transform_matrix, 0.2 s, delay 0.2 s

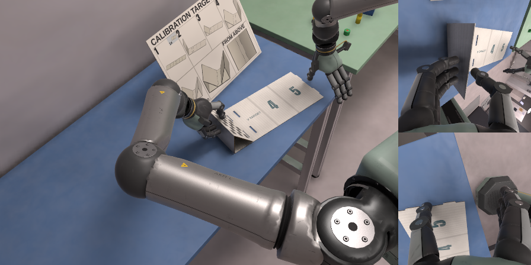R 534 -313 44, -17 -10 -98, -98 1 17, 126, tips 0 -76 145, 23 74 147, 0 74 147, -23 74 146. L 608 89 88, -1 -61 -79, 0 -79 61, 23, tips 0 21 145, 23 -19 147, 0 -19 147, -23 -19 147. Base. Camera -34 549 1020, 53 -33 -78, -58 -81 -6
right matrix: 0.006 -0.985 -0.175 0.534 -0.995 0.012 -0.102 -0.313 0.102 0.175 -0.979 0.044; gripper: 0.126; thumb: 0.000 -0.076 0.145; index: 0.023 0.074 0.147; middle: 0.000 0.074 0.147; ring: -0.023 0.074 0.146
left matrix: 1.000 0.003 -0.008 0.608 -0.003 -0.791 -0.612 0.089 -0.008 0.612 -0.790 0.088; gripper: 0.023; thumb: 0.000 0.021 0.145; index: 0.023 -0.019 0.147; middle: 0.000 -0.019 0.147; ring: -0.023 -0.019 0.147
base: 0.000 0.000 0.000

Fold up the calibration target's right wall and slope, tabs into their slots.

right matrix: -0.003 -0.986 -0.168 0.534 -0.994 0.021 -0.103 -0.310 0.105 0.167 -0.980 0.024; index: 0.023 0.073 0.147; middle: 0.000 0.073 0.148; ring: -0.023 0.073 0.147
left matrix: 1.000 -0.002 -0.002 0.609 -0.003 -0.789 -0.614 0.080 -0.001 0.614 -0.789 0.064; gripper: 0.024; thumb: 0.000 0.022 0.145; index: 0.023 -0.020 0.147; middle: 0.000 -0.020 0.147; ring: -0.023 -0.020 0.147
